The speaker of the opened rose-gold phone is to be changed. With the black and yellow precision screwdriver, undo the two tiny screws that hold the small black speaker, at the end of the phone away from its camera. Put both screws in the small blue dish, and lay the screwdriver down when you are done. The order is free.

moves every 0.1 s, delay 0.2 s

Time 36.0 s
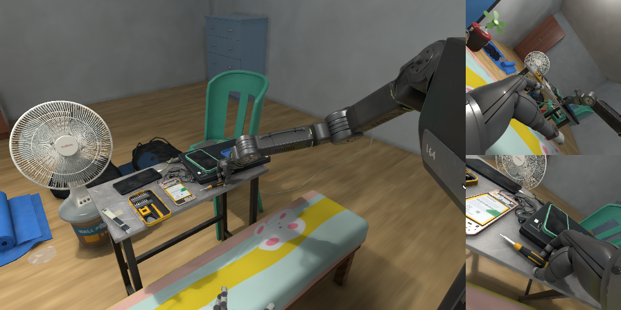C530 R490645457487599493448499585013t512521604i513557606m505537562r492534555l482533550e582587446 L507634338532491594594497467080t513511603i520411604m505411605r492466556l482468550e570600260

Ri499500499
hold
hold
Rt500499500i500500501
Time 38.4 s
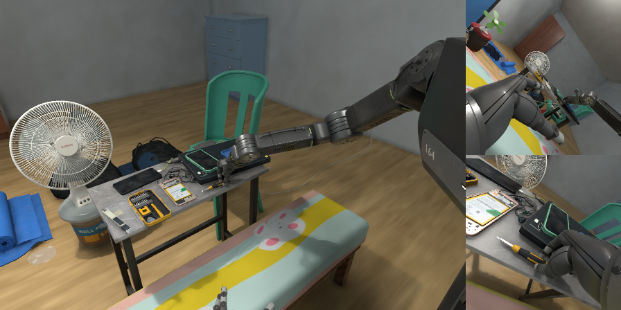C530 R490645457488599492448501585002t513529604i515550606m505537555r492533549l482533545e582586446 L507634338532491594594497467080t513511603i520411604m505411605r492466556l482468550e570600260

R500454493500500501500 L497488512495496516500t500488501i500513500m500512500
R500448485499499504500 L497486514494495519500t500488500i500511500m500512500
R499450470498498508500m500501499r500501499l500501499 L496485516493494521500t500488500i500512500m500512500
R498457457496497511500 L496485516493494522500t500488500i500511500m500512500
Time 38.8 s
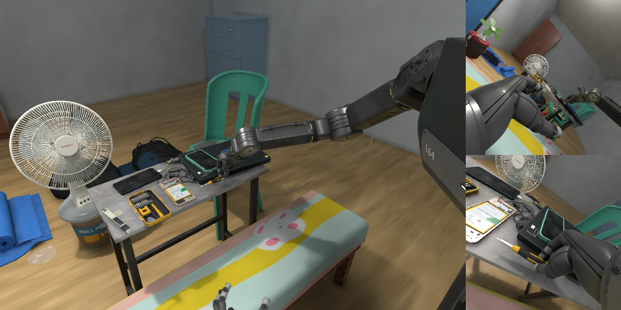C530 R489637456488599492448500585002t513529604i515550606m505537553r492534548l482534544e583585448 L506632340531497595595505469066t513501605i520424605m505420605r492466556l482468550e570600260

R497465447495497514500e505505497 L495485516493494523500t500495500i500505500m500505500
R497470441495496515500 L496485516493494523500t500496500i500503500m500505500
R497473439495496516500t503515494r499501499 L496485516493494522500t500497500i500501500
R497474439495496516500 L496484517493493522500t500496500m500503500
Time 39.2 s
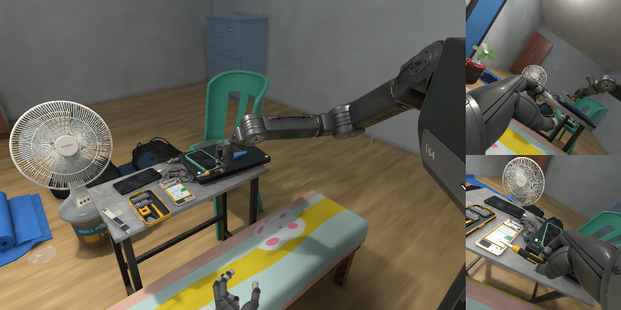C530 R488622444477597489446497584002t513529604i515550606m505538552r492535548l482535543e585584449 L504628346523512596593526474040t513488605i520436605m505434605r492466556l482468550e572601261

R496474439494496516500 L496485517493493522500t500493499i500504499m500504499r500500499l500499499
R496475440494496516500e495516480 L496485517493494522500t500499500i500501500m500501500r501500500
R497475441494496515500e494515479 L497485517493494522500i500499500r500500501
R497476445495496515500e493514478 L497485516493494522500t500502500r500500501
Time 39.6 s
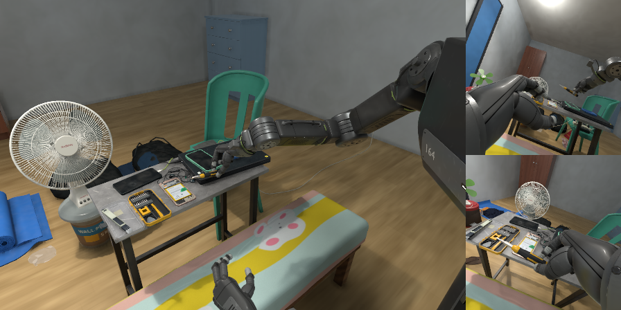C530 R487613424461590482443492582002t513529604i515550606m505538552r491536547l482535543e586589444 L502623351511525596585547478033t513484604i520438605m505437605r492466555l482467550e574603264

R498479453496497513500e493513479 L496485516494494522500l500500501
R498484463497498510500 L497485517494494522500
R499490476498498506500 L496486517493494523500
L497486518493494523500
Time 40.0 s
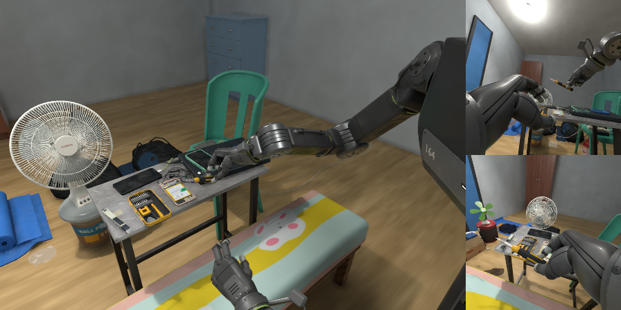C530 R485605405447581475442487580002t513529604i515550606m505538552r491536547l482535543e584594437 L500619357497534594572566478034t513484604i520437605m505438605r492466556l482467550e575605269

L497486517493494522500
R501499499499500501500 L497486517493494522500
Rt504515495 L497486517493494522500
L497486517493494522500e505504525
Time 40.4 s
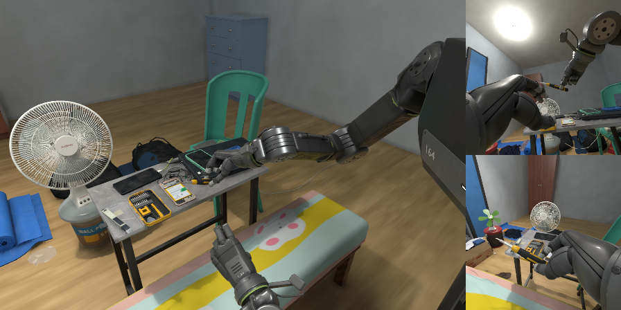C530 R485603399444578473441485580002t513529604i515550606m505538552r491536547l482535543e582596434 L498614363481539590554581477034t513484604i520437605m505438605r492466556l482467550e577607275

L497486517493494522500
L496486517493494522500
L496487518493494522500
L496487517493493522500
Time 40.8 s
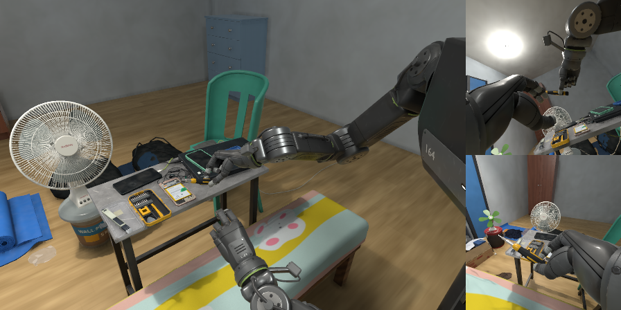C530 R485603399443577472441486580002t515529604i515550605m505538552r491536547l482535543e583596434 L496610368464540585534590472034t513484604i520437605m505438605r492466556l482467550e578608282

L497487517493494522500
L497487517493494523500
L497487517493494523500
L496487517493494522500e496498518
